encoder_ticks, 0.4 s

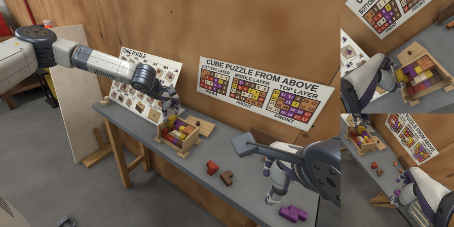R joints 81 73 -72 128 72 -69 37, 480 -250 193, 0 0 -100, 94 34 0, 32, tips 15 15 125, 15 79 126, 7 44 74, -10 40 66, -21 39 60. L joints 98 38 -112 97 59 -53 76, 634 141 93, -1 -8 -100, -100 0 1, 27, tips 15 -18 125, 15 -77 125, 6 -44 74, -10 -40 66, -22 -39 60. Torso joints 705. Camera 198 -224 516, 62 53 -59, 65 -76 0
2972,2879,1233,3502,2871,1262,2470,32,15,15,125,15,79,126,7,44,74,-10,40,66,-21,39,60,3167,2479,779,3154,2721,1442,2907,27,15,-18,125,15,-77,125,6,-44,74,-10,-40,66,-22,-39,60,705

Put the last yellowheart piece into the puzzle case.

2972,2879,1233,3502,2871,1262,2470,32,15,15,125,15,79,126,7,44,74,-10,40,66,-21,39,60,3159,2479,778,3154,2707,1445,2917,21,15,-24,125,15,-76,125,6,-44,74,-10,-40,65,-21,-39,59,705
